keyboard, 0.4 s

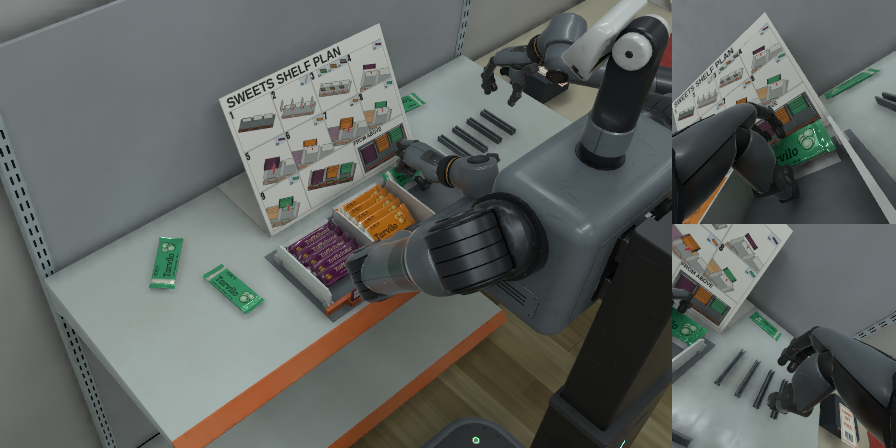R 396 1040 1384, 0 100 0, -66 0 75, 42, tips 17 17 124, 26 76 125, 6 76 125, -13 40 67. L 196 1168 1264, -31 88 35, 69 46 -55, 24, tips 17 -19 108, 26 -74 109, 6 -45 64, -14 -43 56. Base. Camera 1194, 2 73 69, 100 -3 0

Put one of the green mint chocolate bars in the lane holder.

L> d1 w2 x15
